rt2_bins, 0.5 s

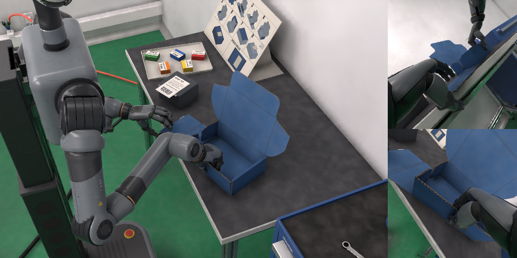R 422 -149 39, 0 0 -100, 91 40 0, 0, tips 17 39 123, 24 53 125, 6 53 124, -13 52 120. L 343 110 11, 61 -37 -70, -60 36 -72, 66, tips 17 -3 124, 27 -86 125, 6 -85 125, -16 -82 121. Base. Camera 51 -1138 1271, 22 67 -70, 94 -33 -2

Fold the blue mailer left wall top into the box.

0 128 128 128 128 128 128 255 128 128 128 128 128 128 128 128 128 128 128 128 136 122 127 128 127 128 132 128 121 128 128 131 128 128 130 128 128 128 128 128 128 128
